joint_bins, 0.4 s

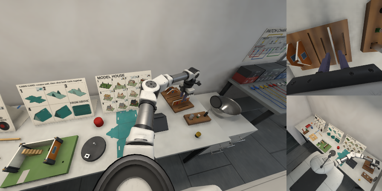R joints 14 92 97 59 85 85 9, 722 -451 90, 0 0 -100, -99 -13 0, 26. Torso joints 676. Base. Camera 250 -17 651, 70 -15 -70, -21 -98 0

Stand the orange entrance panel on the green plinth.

129 119 133 125 133 119 130 47 128 128 128 128
